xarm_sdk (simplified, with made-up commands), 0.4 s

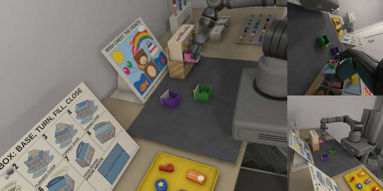R 364 -202 124, 35 -2 -94, 10 100 1, 47, tips 14 10 104, 18 70 105, 3 70 105. Base. Camera 118 723 677, 41 -68 -61, -91 -37 -19
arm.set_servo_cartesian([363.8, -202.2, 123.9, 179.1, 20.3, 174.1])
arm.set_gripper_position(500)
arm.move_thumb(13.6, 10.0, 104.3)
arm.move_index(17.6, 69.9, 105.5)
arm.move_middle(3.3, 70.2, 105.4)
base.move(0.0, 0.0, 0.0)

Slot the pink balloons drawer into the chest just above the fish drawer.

arm.set_servo_cartesian([367.9, -202.7, 125.3, 179.2, 22.0, 174.7])
arm.set_gripper_position(344)
arm.move_thumb(13.6, 19.9, 103.3)
arm.move_index(17.4, 63.9, 105.2)
arm.move_middle(3.4, 67.6, 104.4)
